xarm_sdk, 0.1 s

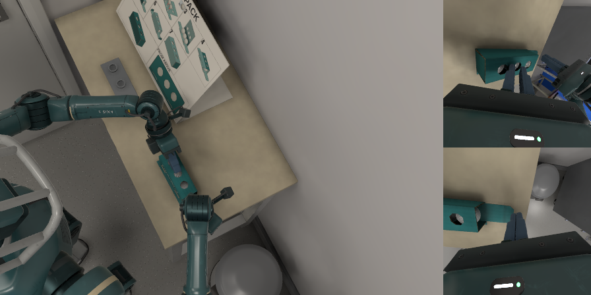R 399 -230 37, 11 -5 -99, 3 -100 5, 0. L 444 -77 66, -19 -62 -76, -23 -72 65, 11. Base. Camera 181 -340 1478, 27 14 -95, 68 -73 8
right.set_servo_cartesian([398.8, -229.7, 37.5, 177.2, -6.1, 1.8])
right.set_gripper_position(0)
left.set_servo_cartesian([443.7, -77.0, 66.3, 139.6, -0.2, -17.7])
left.set_gripper_position(83)
base.move(0.0, 0.0, 0.0)

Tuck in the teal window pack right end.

right.set_servo_cartesian([396.3, -235.6, 27.2, 171.5, -0.9, -12.9])
left.set_servo_cartesian([442.9, -77.8, 55.5, 140.0, 0.3, -17.7])
left.set_gripper_position(94)
base.move(0.1, 0.1, 0.0)
